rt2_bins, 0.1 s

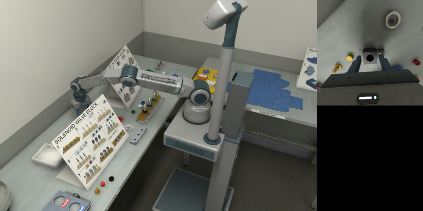R 733 180 41, 0 0 -100, -46 -89 0, 54. Base. Camera -262 1230 1148, 33 -73 -60, -91 -42 1

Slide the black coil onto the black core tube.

0 128 128 127 128 128 128 130 128 128 128
